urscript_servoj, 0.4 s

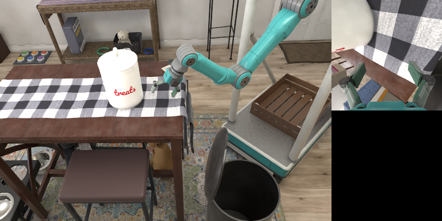R joints 12 43 91 -15 -107 -80, 1014 -211 1008, 37 -34 -86, -76 42 -49, 96. Camera 1594 527 1815, -45 -56 -70, -74 67 -7
servoj([0.2152, 0.7463, 1.5940, -0.2653, -1.8684, -1.3902])
rq_move(0)

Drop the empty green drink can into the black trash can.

servoj([0.3070, 0.6897, 1.6903, -0.3150, -1.8198, -1.8612])
